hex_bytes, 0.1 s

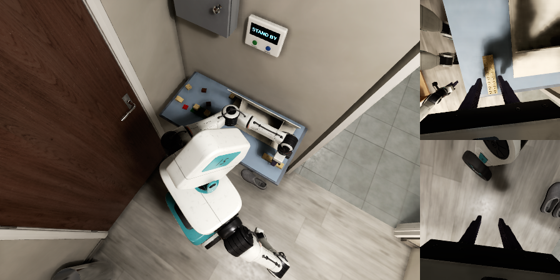R 258 1688 -12, 0 100 0, 42 0 91, 50. L 341 1208 395, 0 100 0, 55 0 84, 48. Base. Camera 2128, -2 92 40, 100 2 0

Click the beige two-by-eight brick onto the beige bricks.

8008008008008008009BF80080681A800800800A0D800800800
